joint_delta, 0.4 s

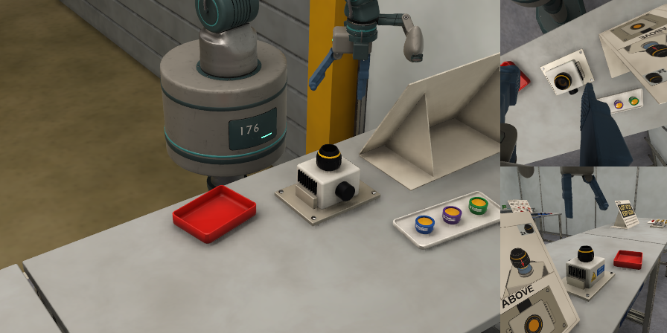R joints -11 15 115 1 50 46, 477 85 253, -1 1 -100, 58 81 0, 90. Torso joints 255. Base. Camera 1738 -910 1082, -73 42 -54, 50 86 -1

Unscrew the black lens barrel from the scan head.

R558538477495483606500 B500500500
